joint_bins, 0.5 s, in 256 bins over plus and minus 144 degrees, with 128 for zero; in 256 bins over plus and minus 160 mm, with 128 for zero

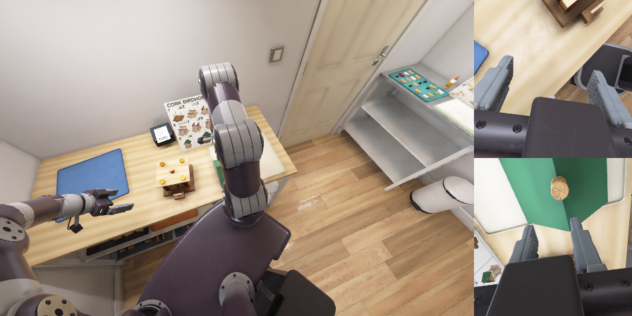R joints 36 24 42 99 2 15 90, 329 -379 154, 0 1 -100, -80 60 0, 42. L joints -3 29 45 71 45 43 -121, 491 61 209, 2 -48 -88, -100 -4 0, 94. Torso joints 881. Base. Head -52 59. Camera -16 -56 891, 32 -41 -85, -79 -61 0

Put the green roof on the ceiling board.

135 129 130 129 128 125 119 115 128 128 128 128 128 128 128 254 128 128 128 128 128 128
